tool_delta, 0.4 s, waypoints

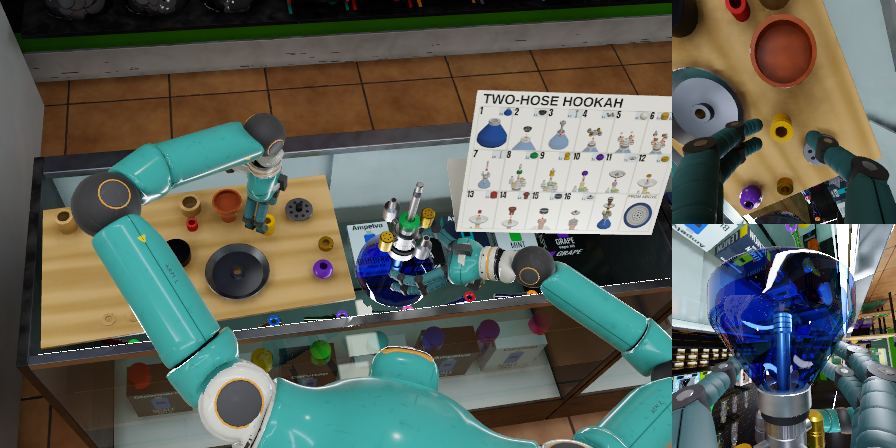R 210 1102 634, -86 42 29, -31 2 -95, 89, tips 0 -53 146, 12 60 147, -12 47 147. L -58 1122 736, 0 100 0, 36 0 93, 47, tips 0 32 146, 12 -31 147, -12 -32 147. Base. Camera 1190, 6 84 54, 100 -7 0

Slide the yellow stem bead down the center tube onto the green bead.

R508501504499502500485t500523499i500482501m500482498 L497500516500500500495t500496500i500505500m500505500 B500500500
